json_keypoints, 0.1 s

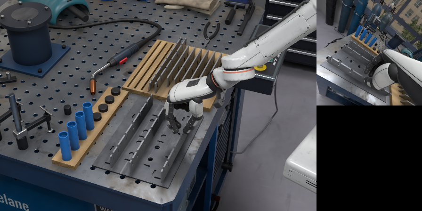R 492 288 81, 4 4 -100, 95 30 6, 9, tips 21 51 176, 34 82 178, 9 82 178, -14 58 91, -31 56 80. Base. Camera -189 1246 1129, 49 -60 -63, -78 -63 0
{"arm": {"points": [486.6, 282.6, 200.7, 477.9, 283.4, 80.1, 506.0, 292.1, 81.7], "thumb": [21.1, 51.1, 176.3], "index": [33.9, 81.7, 177.9], "middle": [8.9, 82.1, 177.9], "ring": [-13.7, 58.0, 90.7], "little": [-31.0, 56.2, 80.3]}, "base": [0.0, 0.0, 0.000]}

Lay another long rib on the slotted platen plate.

{"arm": {"points": [509.1, 260.8, 221.0, 499.9, 261.4, 100.4, 528.2, 270.2, 102.0], "thumb": [21.2, 51.7, 176.3], "index": [33.9, 81.3, 177.9], "middle": [8.9, 82.2, 177.9], "ring": [-13.8, 57.9, 92.0], "little": [-29.9, 56.2, 82.3]}, "base": [-0.2, -0.1, 0.000]}
